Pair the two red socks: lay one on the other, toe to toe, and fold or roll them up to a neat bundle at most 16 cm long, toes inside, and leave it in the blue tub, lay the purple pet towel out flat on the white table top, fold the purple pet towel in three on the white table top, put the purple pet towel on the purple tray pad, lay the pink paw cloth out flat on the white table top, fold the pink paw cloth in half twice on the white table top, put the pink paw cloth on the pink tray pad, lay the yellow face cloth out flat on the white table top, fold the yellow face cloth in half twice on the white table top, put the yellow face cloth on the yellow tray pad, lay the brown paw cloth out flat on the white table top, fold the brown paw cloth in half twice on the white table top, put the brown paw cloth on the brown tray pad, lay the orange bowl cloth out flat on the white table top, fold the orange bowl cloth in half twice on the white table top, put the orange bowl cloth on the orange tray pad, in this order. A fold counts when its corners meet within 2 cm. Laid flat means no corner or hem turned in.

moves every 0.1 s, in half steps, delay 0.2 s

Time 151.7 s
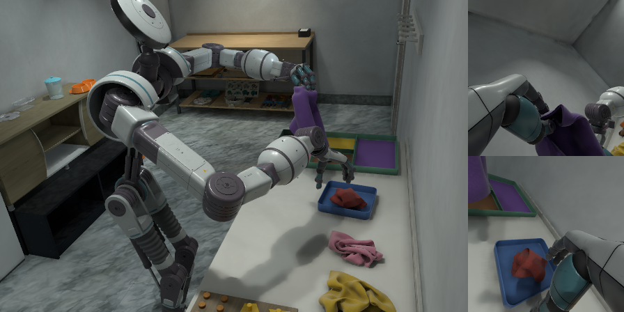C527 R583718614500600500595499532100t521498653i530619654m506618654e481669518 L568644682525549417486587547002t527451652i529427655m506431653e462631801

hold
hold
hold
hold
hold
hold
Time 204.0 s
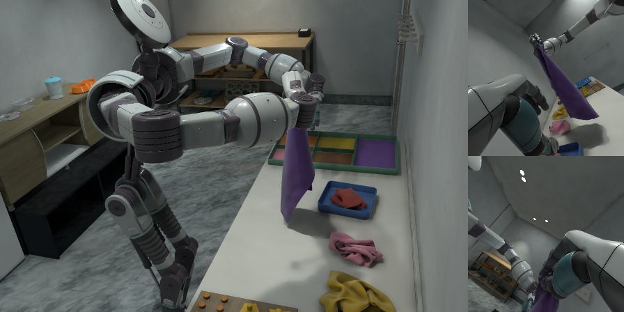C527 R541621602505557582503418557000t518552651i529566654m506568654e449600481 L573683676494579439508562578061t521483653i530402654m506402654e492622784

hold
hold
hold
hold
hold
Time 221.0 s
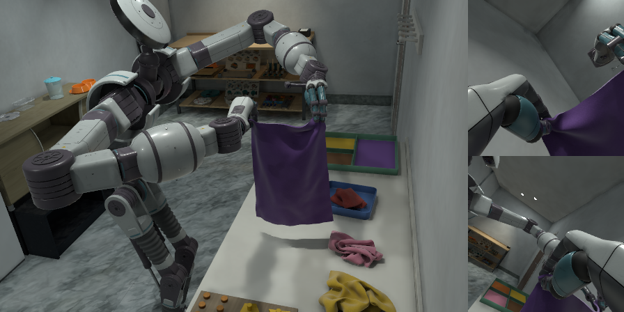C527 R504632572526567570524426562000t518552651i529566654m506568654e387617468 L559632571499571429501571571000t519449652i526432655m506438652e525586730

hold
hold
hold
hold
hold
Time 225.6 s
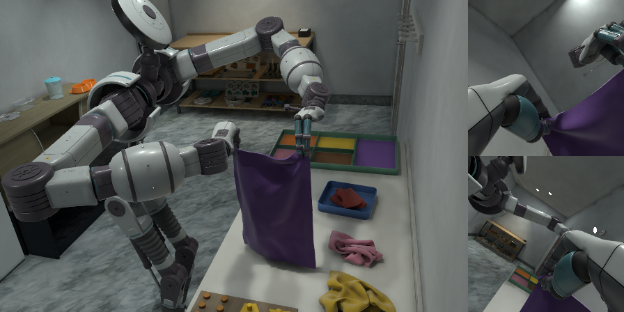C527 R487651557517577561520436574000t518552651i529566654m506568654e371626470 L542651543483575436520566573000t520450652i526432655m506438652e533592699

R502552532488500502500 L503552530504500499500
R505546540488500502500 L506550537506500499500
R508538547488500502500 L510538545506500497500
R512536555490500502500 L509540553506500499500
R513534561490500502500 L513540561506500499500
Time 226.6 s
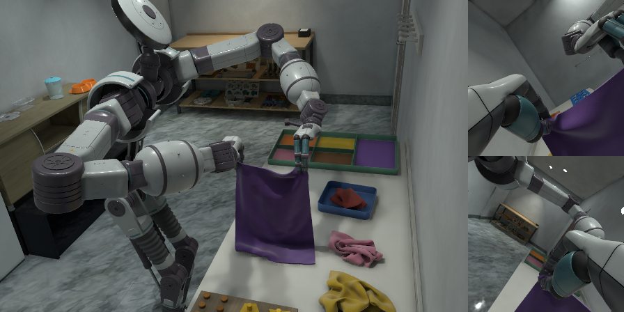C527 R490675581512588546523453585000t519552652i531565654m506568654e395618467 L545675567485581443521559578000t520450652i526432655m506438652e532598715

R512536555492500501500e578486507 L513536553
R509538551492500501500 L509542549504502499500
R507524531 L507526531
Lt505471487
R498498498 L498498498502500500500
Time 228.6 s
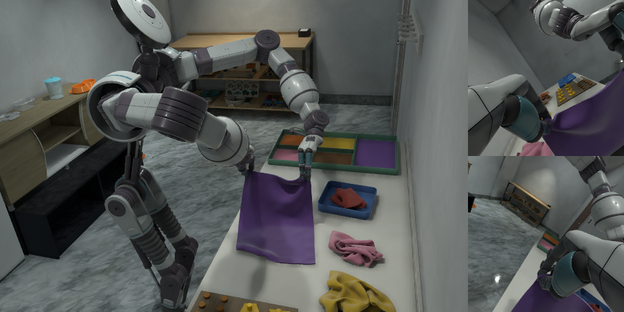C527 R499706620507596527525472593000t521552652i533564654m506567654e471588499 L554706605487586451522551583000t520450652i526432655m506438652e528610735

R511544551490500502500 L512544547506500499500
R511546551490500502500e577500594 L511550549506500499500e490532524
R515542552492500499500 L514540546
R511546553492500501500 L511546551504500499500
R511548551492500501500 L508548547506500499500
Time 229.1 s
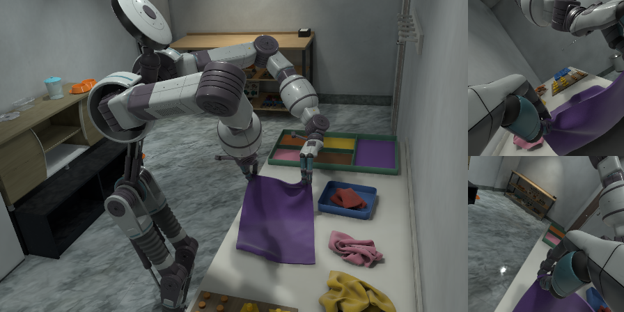C527 R503717632505598518525481595000t520552652i533564654m506567654e492586523 L558717618488588454523547585000t520450652i526432655m506438652e525619742

R515542550492500501500 L512542547506500497500e490530522
R512544549490500502500 L512546549506500497500
R513544551490500502500e541518586 L513546551506500499500
R513542553490500502500e533526573 L512540549506500499500
R511542553490502502500e531530572 L512544549506500499500
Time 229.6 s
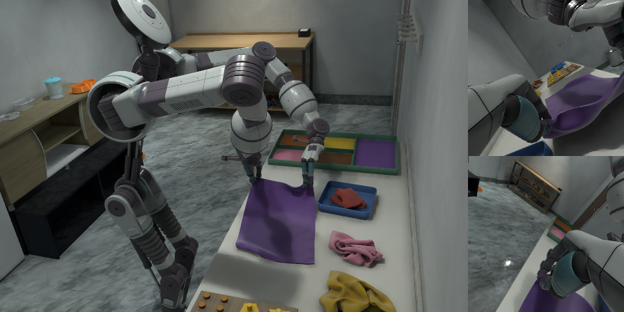C527 R506730645503599510525489596000t520552652i533564654m506567654e505589547 L561730631489590458523543587000t520450652i526432655m506438652e523626747

R511538551492500501500 L512540547506500499500e490524514
R509538549492500501500e522524571 L510538545506500499500e487532518
R511528541492500501500 L510528537506500497500
R507522531494500501500e511516541 L509522529
R505514515 L503514516
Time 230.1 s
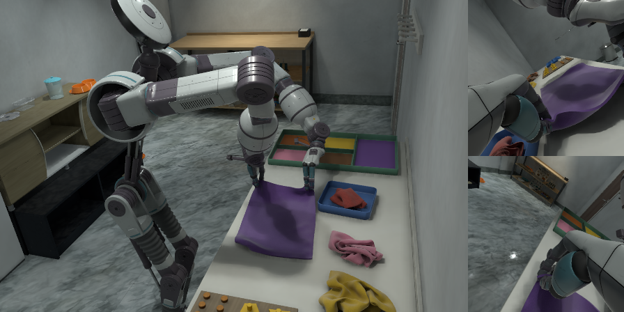C527 R509740658500600502526498597000t520552652i533564653m506567654e512595566 L564740644490592462524539589000t520450652i526432655m506438652e520631750

L501506504502500500500
hold
hold
hold
hold
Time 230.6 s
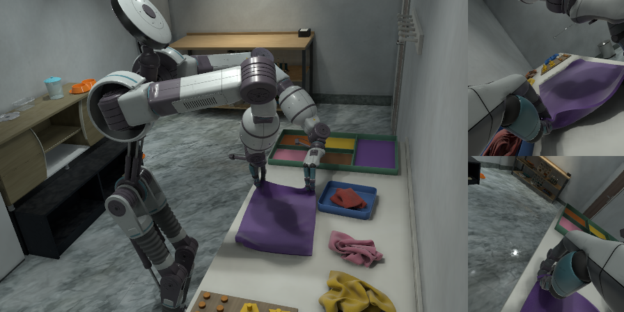C527 R510743661500600500526500597000t520552652i533564653m506567654e513597568 L565743646491593463524538589000t520450652i526432655m506438652e520632750

hold
L500498502
hold
hold
hold
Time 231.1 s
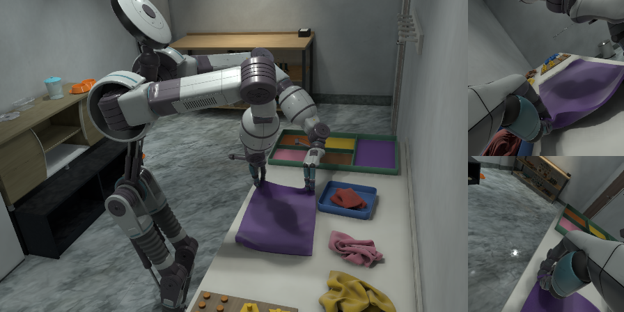C527 R510743661500600500526500597000t520552652i533564653m506567654e513597568 L565743647491593464524538590000t520450652i526432655m506438652e520632751

hold
R498502502 L502504502
R499506504e502512500 L503508506
R499512508 L505512507
R500516510e504524501 L506514509
R498516513 L508514511
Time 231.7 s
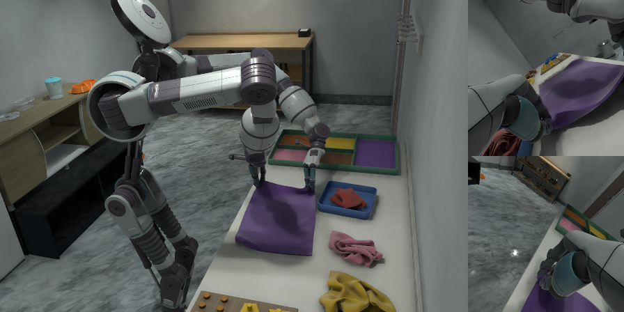C527 R510744662500600500526500597000t520552652i533564653m506567654e513599568 L565744648491593464524538589000t520450652i526432655m506438652e520633750

R498516513e504524501 L506514511
R500514510 L506512509
R499510506e501520496 L503510506
R500506502
R500502500
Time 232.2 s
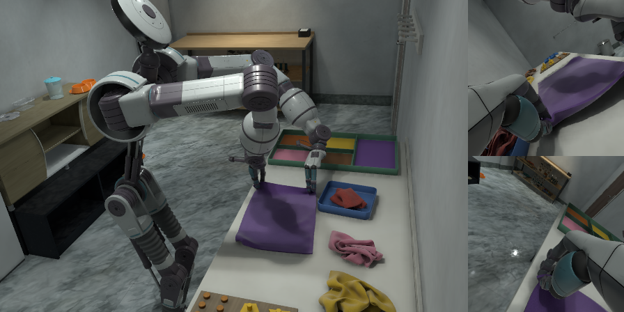C527 R509748665500600500526500597000t520552652i533564653m506567654e514604568 L567747650491593463524538589000t520450652i526432655m506438652e520635750

hold
hold
hold
Rt504523490i496486493m500493496 Lt505474489i503521491m500503498
Rt503507497i497498498m500503499 Lt503491496i503507496m500492501
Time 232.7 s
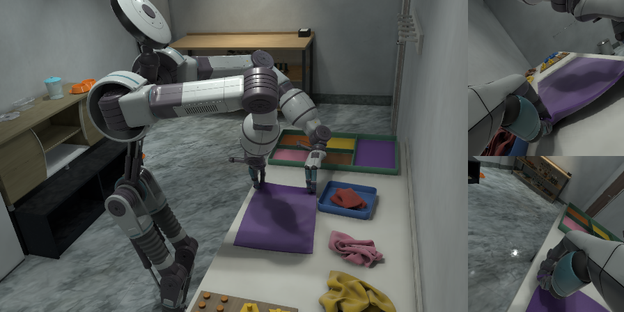C527 R509748665500600500526500597000t520552652i533564653m506567654e514605568 L567747650491593463524538589000t520450652i526432655m506438652e520635750

Rt501485501i497516501m500515500 Lt501513500i503485500m500482501
Rt502476502i499522501m500519501 Lt499523501i501479500m500477502
Rt503473502i498523501m500518501 Lt500526502i501480500m500479502
Rt501485501i499512501m500509501 Lt500515501i500490500m500489501
Rt500495500 Lt500505500i500498499
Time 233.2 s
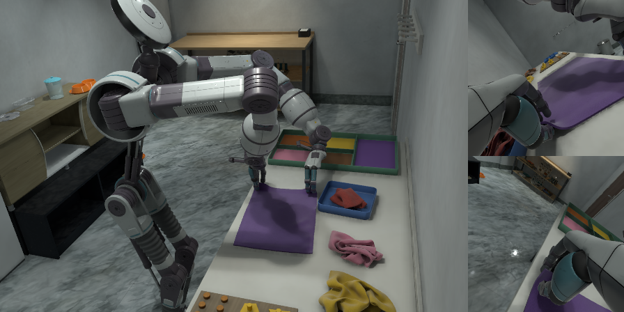C527 R509748665500600500526500597033t522532653i530585654m505585654e514605568 L567747650491593464524538589033t521468653i530413655m506415654e520635750

Rt499501500i500499500 Li500501500
Lt500502500
hold
Lt500503501
Re499504496 L500502502
hold
R500500502e499508492
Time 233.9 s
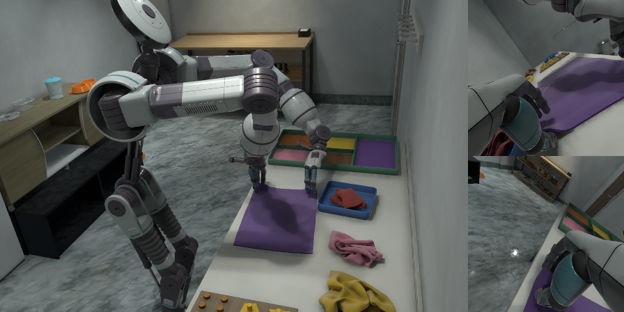C527 R509748665500600500526500597040t521528653i529588655m506589655e514605568 L567747650491593464524537590040t521471653i530411655m506411654e520635750

hold
R501498504e501508492 L500502502t501504501
R503494508e501504496 L502502510
R505488515e500500502 L508498523
R506474521e499486504 L510488535t501506501
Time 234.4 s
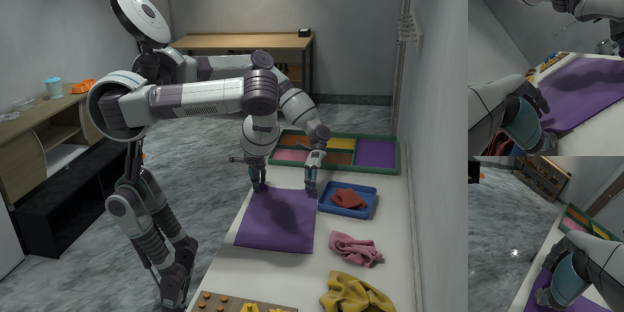C527 R509748665500600500526500597040t521528653i529588655m506589655e514607566 L567747651491593464524537590039t521471653i530411655m506411654e520635750

R503460520e496474503 L509472543t500504500
R500448514e493462495 L506458544t499499499e481480534
R501438506e489456486 L507440539t499497499e475480543
R500436500500502500500e488458480 L502436532502500500500
R499442494500504500500e487462474 L499440529504498499500
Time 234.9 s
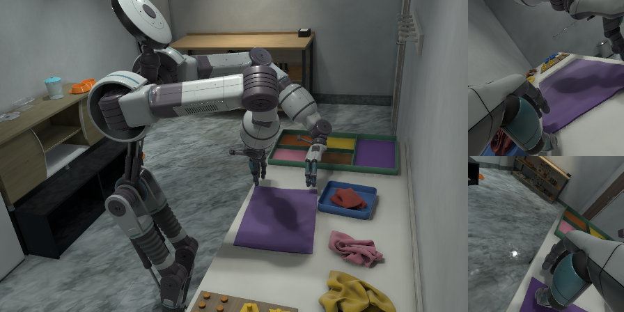C527 R510738670500600500526500597040t521528653i529588655m506589655e512599565 L569740660491593463524538590043t522475653i530411655m506411654e515631758

R502442487500506500500e486464466 L498438525508496499500t500499500
R500444478500508502500e481472450 L492440526510496500500e472460539
R500448465500508502500e479482435 L486442527510496500500
R503450457500508500500e473488426 L484442525510494498500e463466543
R501458457500508500500e474490431 L481450520508494499500e464478539
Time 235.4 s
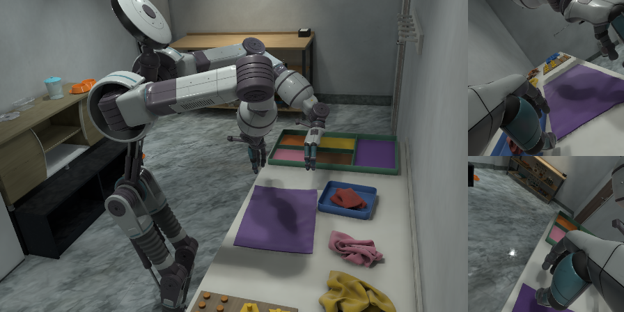C527 R510723666500600500531500595040t521528653i529588655m506589655e508591554 L568725668493595469522532592041t521472653i530411655m506411654e508620768

R499468462500506500500 L482462515506496499500e471488531
R500480476500504500500 L492476510504498499500
R502492489 L497490505
hold
hold
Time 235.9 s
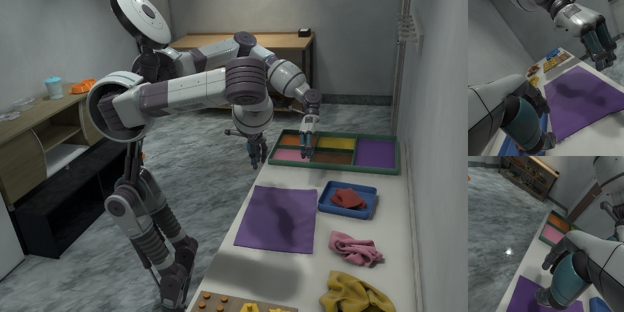C527 R510714657500600501536499593040t521528653i529588655m506589655e503589542 L564714672496597474519526595041t521472653i530411655m506411654e502616775

hold
hold
hold
hold
L500500498
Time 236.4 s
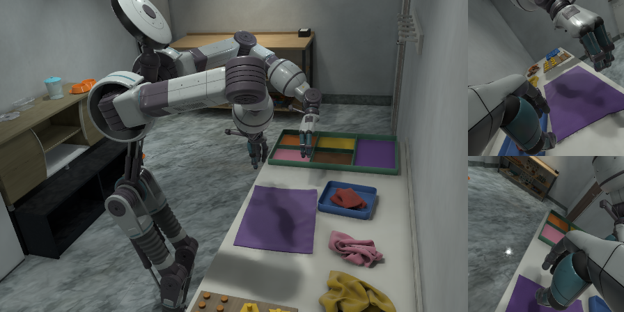C527 R511714657500600500536499593040t521528653i529588655m506589655e503588542 L564714672495596474519526595041t521472653i530411655m506411654e502616775

hold
hold
hold
R498508502500498500500m500499500 L501508494504500499500i500501500m500501500
R499518508t500501500i501498500m500498500 L503518483508502499500t500499500i500502500m500502500
R498530513500496500500t500504500i500497500 L505530473510502498500t500497500m500501500
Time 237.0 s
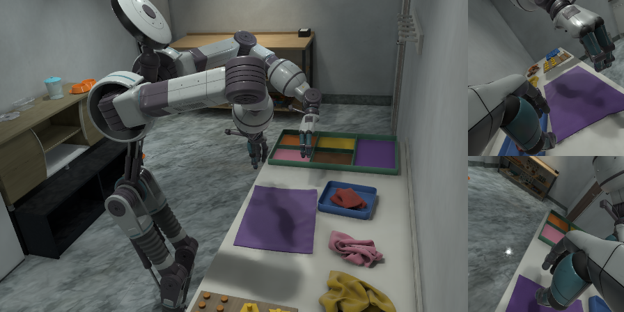C527 R511714657500600500536499593040t521528653i529588655m506589655e503589543 L564714672495597474519526595041t521472653i530411655m506411654e503615774

R498536514500494500500t500501500i500499500 L508536466512502498500t501492499i500505499m500502499
R498542514500494500500t500503500i500498500m500498500 L508542462514502498500t500498500i500501500m500502500e536504459
R498544514500494500500t501507499i500495499m500496499e514552508 L507542460515502495500t500496499i500504499e533512458
R494546513500494500500t500501500i500499500m500499500e510564498 L505544459515502495500t499502501i500500501m500500501
R496544511500494500500t500505499i500496499m500498499e507568493 L507542458515502495500t499500500i499500500
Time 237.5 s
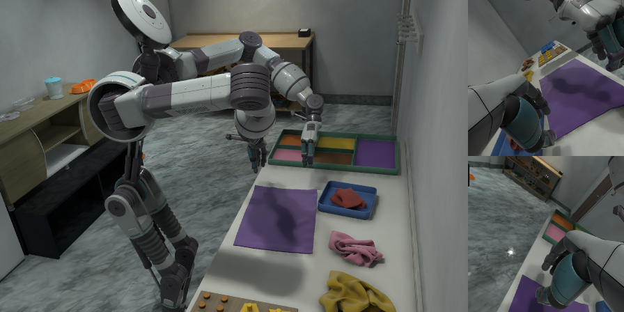C527 R510723660500600500532500595035t521531653i530586655m506586655e507599546 L566723665496599485521516597033t522468653i530415654m506414654e511617765

R493548509500494500500t499498500i500501500m500500501 L505546459513502496500t500496499i500502499m500502499
R495548507500494500500 L503546461510502496500t501500500i500500499m500502500
R499542506t500497501i500502501e502552498 L504542465508502497500t500501500i500499500
R497540505500496500500e498560488 L500540467506502499500
R496534503m500500499 L497534472506502499500
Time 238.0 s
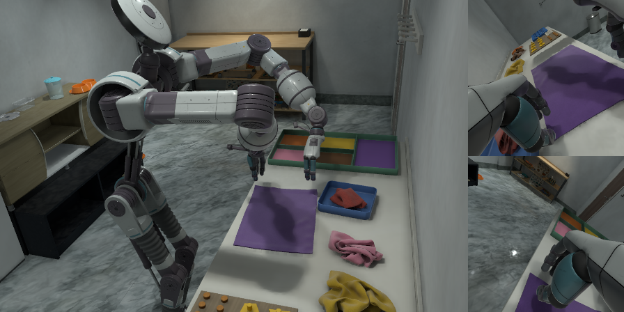C527 R509735663500600500526500596031t521533653i530584654m506584655e509613546 L568735654499600496523504597030t522466653i530417654m506416654e521618751

R496524501502498500500 L499524480
R500512500 L502510489
hold
hold
R500498502
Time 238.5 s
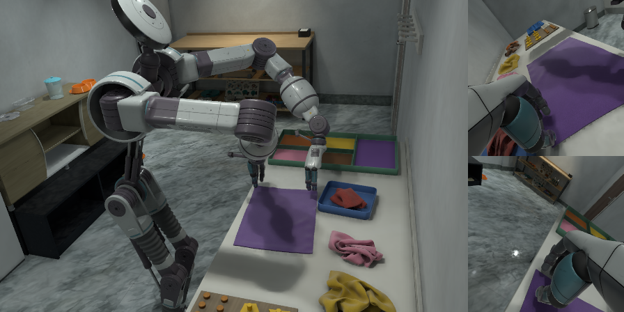C527 R508742663500600500525500597033t521532654i530584655m506584654e509621545 L568741649500600500524500597032t521468653i529415654m506416655e524620745

hold
hold
R502504500 L498504500
R502510500 L498508500
R504516499 L496514501
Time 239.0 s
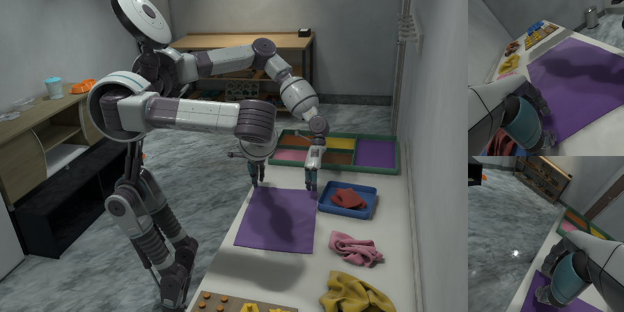C527 R508741664500600500525500597033t521532654i530584655m506584654e509621545 L568741649500600500524500597032t521468653i529415654m506416655e524620745

R504518499 L496518501498500500500
R502520498 L496522501
R502522498 L498524500498500500500
R502522500 L500520498
R502520500 L500520498
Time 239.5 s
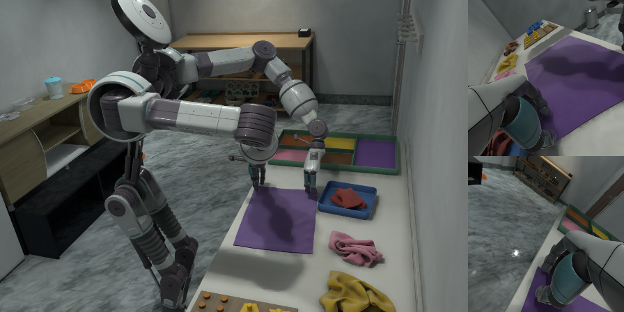C527 R509747663500600500525500597033t521532654i530584655m506584654e509626545 L567746649500600499524501597032t521468653i529415654m506416655e524624745

R500516500 L500516500
R500512500 L500512502
R500508500
Rm500500501 Li500501501
Lt500501501
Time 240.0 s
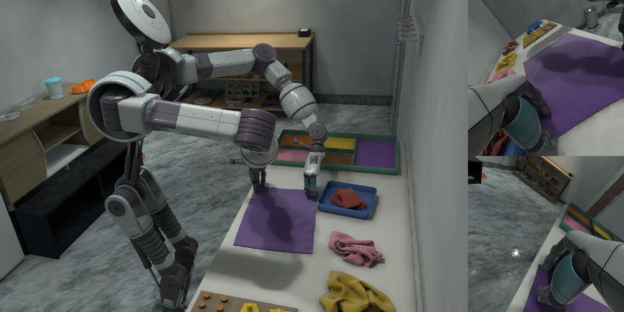C527 R509749664500600500525500597032t521531653i530584655m506584654e508628545 L567749649500600498524502597032t521468653i529415654m506416655e524626744

hold
Rt500503500i500498500m500499500 Lt500500501i501502500m500502500
Rt501505499i500497499 L500508502t500497499i500504499
Rt501511498i500493499m500497499 Lt501489498i500509498m500504499
Rt502516496i500491497m500495498 Lt501483496i500512497m500505498
R502508500t502516496i500491498m500495499 Lt502483496i500511497m500505498
Rt502520493i500487496m500493498 Lt502483494i500511496m500507498
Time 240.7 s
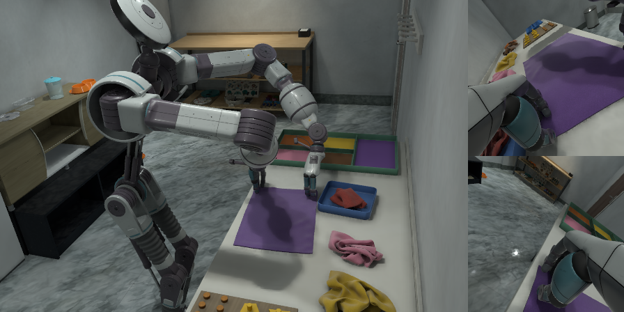C527 R509750664500600500525500597020t522540652i529578654m506581653e508629545 L567750649500600498524502597017t522460652i530424653m506420653e524626744

Rt501514496i500491498 Lt501491497i500506498m500504499
Rt501513495i500491497m500494498 Lt501492498i500507499m500503500
Rt501513495i500490497 Lt501490497i499509498m500503500
Rt501515494i500488496m501495499 Lt501486495i499511497m500505499
Rt501516494i500487496 Lt501484494i499513496m500506499
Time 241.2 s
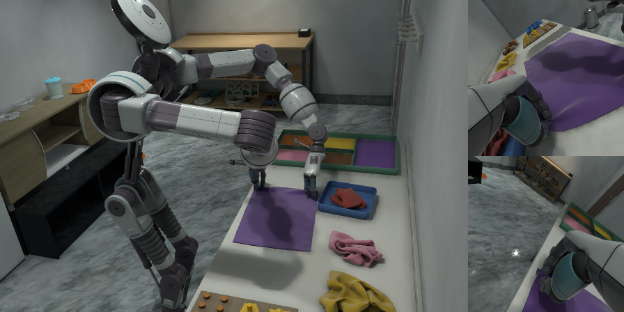C527 R509750664500600500525500597001t523551649i530572652m506573651e508629545 L567750649500600498524502597004t523451650i530429653m506426652e524627744

Rt501517494i499486496m500496500 Lt502482493i500514495m500505499
Rt501518493i499485495m500496499 Lt502480492i500516494m500505498
Rt501519492i499484494m500495499 Lt502478491i500517494m500505498
Rt502520492i500483494m500495499 Lm500506498
Lt502478491
Rt502521492 Lt502477491i499518493m501506498
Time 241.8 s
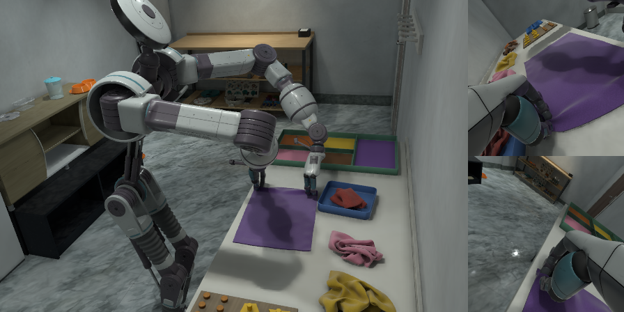C527 R509750664500600501525499597000t523551650i529572653m506569652e508629545 L567750649500600498524502597001t523451651i530429653m506430652e524627744

Rt502522491i499482493m500495498
Lt502476490i499519493
Lt503476490m500506498
Rt502522491i500481493m501495498
Lt503475490i501520492m500506498
Lm500506497
Rt502523490m500494498 L500506502
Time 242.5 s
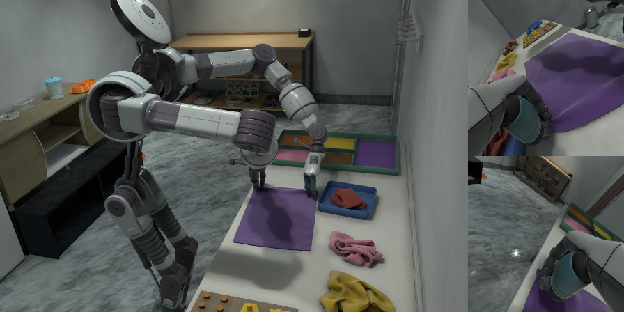C527 R509750664500600501525499597000t523551651i530572654m506568652e508629545 L566750649500600498524502597000t522451651i528430654m506432652e524627744

Lt502474489i499520492m501507497
hold
R500504498t501524490i499481492 L498504502
R500496498 L498498500i499521492
R499486496 L498488498
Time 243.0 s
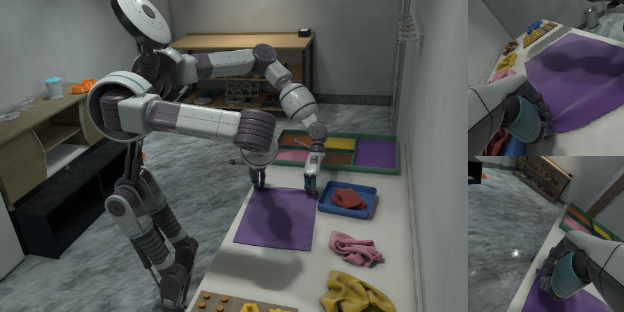C527 R509750664500600501525499597000t524551651i530571654m506567653e508629545 L567749649500600498524502597000t523451652i530430654m506432653e524626744

R499472494i498480492e500464500 L499474494m500507497
R498462490m500494497 L498462488t502473488
R495460485 L497456482t502472488m500507497
R492464479t502524489i499479492 L492462479
R494462475 L496462474
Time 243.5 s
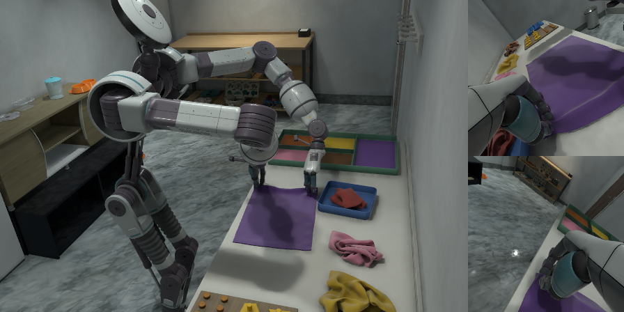C527 R509743662500600500525500597000t522551651i530571654m506567653e508621543 L566743647500600498524502597000t523452652i532431655m506433653e524621745

R495462470m501494497 L495464470i497521491
R492468465t503525489 L492470465
R489474461 L491474461
R491478459 L491476459
R489480457 L491480459
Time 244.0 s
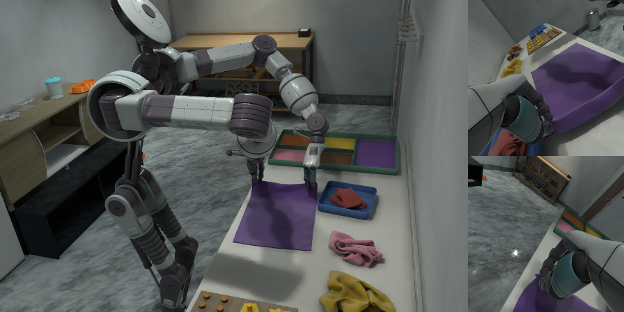C527 R507734654500600500525500597000t522551651i530571654m506567652e504611535 L565734640500600498524502597000t522451652i529431655m506433653e526614741

R490482455 L491484457
R490486455 L492484453
R490492455 L490488453
R488496455 L489494451
R488502453 L490502453
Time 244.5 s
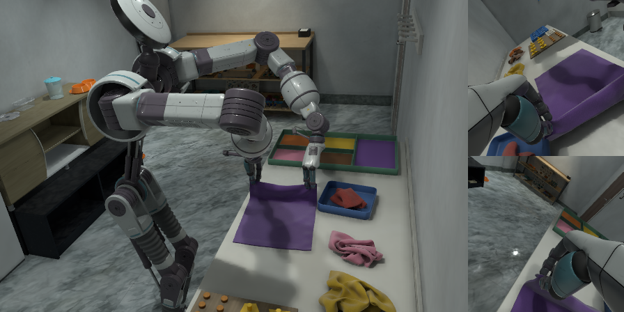C527 R505729644500600500525500597000t522551651i530571654m506567652e499606527 L563729630500600499524502597000t522451652i529431655m506433653e528611735

R488504453e479482471 L489504451
R488506453 L490506453
R488508453 L490508455
R488512455 L490514455
R491516457 L492518457
